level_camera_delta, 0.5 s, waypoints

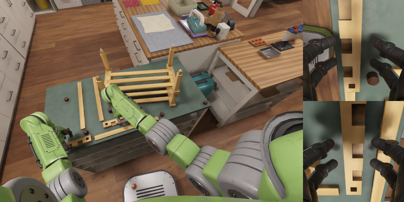R -178 751 368, 0 100 2, 35 1 -94, 52, tips 18 -35 146, 18 34 146, -18 34 146, -18 -34 147. L -463 748 213, -3 100 -1, -31 0 95, 53, tips 18 35 147, 18 -34 147, -18 -34 147, -18 35 147. Base. Camera 796, 0 84 55, 100 0 0

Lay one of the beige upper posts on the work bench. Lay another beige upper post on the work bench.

R602420506539468476501t500499500i500501500m500501500r500499500 L579422616502553539501t500501500i500499500m500499500r500501500 B500500500
